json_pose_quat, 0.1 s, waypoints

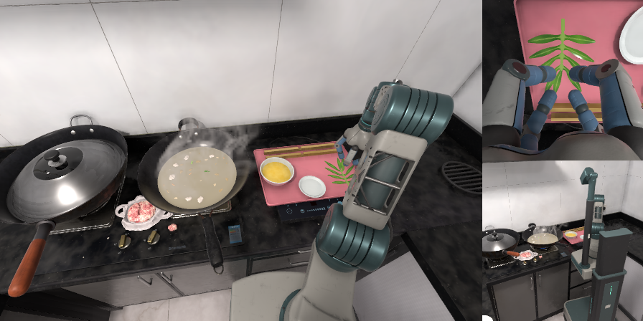R 588 -239 136, 0 0 -100, 57 82 0, 32, tips 0 -26 157, 26 0 157, 0 26 157, -26 0 157. Base. Head 2 49. Camera 18 165 757, 66 2 -75, 3 -100 0
{"arm": {"position": [0.588, -0.239, 0.136], "rotation": [0.001, 0.299, 0.954, 0.000], "gripper": 0.032, "thumb": [0.000, -0.026, 0.157], "index": [0.026, 0.000, 0.157], "middle": [0.000, 0.026, 0.157], "ring": [-0.026, 0.000, 0.157]}, "base": [0.000, 0.000, 0.000], "head": [0.030, 0.849]}

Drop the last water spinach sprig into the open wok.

{"arm": {"position": [0.589, -0.239, 0.136], "gripper": 0.033}, "base": [0.000, 0.000, 0.001], "head": [0.032, 0.848]}
